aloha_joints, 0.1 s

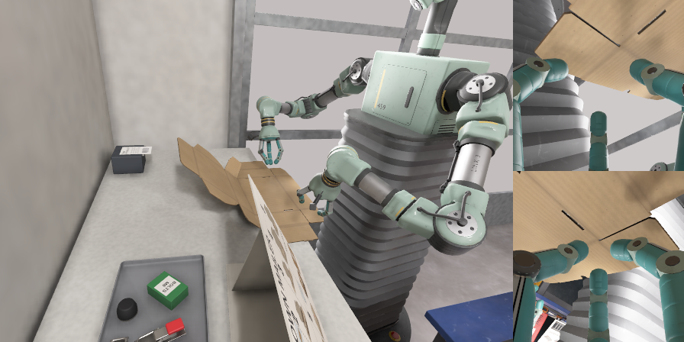R joints 2 54 -6 113 -131 105 -20, 354 -314 55, 4 50 -87, -98 -15 -13, 24, tips 0 -19 147, 18 10 147, -17 10 147. L joints 41 32 -62 118 -138 93 21, 349 17 57, -12 -51 -85, 93 -35 8, 62, tips 0 39 146, 33 -19 147, -34 -19 147. Torso joints 465. Base. Camera 861 666 549, -37 -82 -44, -92 37 8
[0.718, 0.562, -1.090, 2.065, -2.416, 1.627, 0.374, 0.43, 0.000, 0.039, 0.146, 0.033, -0.019, 0.147, -0.034, -0.019, 0.147, 0.032, 0.949, -0.096, 1.976, -2.285, 1.831, -0.348, 0.17, 0.000, -0.019, 0.147, 0.018, 0.010, 0.147, -0.017, 0.010, 0.147, 0.465, 0.000, 0.000, 0.000]

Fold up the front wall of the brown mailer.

[0.629, 0.507, -1.063, 2.155, -2.490, 1.602, 0.541, 0.46, 0.000, 0.040, 0.146, 0.035, -0.020, 0.147, -0.035, -0.020, 0.147, 0.135, 0.822, -0.132, 1.975, -2.406, 1.876, -0.101, 0.12, 0.000, -0.016, 0.146, 0.015, 0.008, 0.147, -0.014, 0.008, 0.147, 0.465, 0.000, 0.000, 0.000]
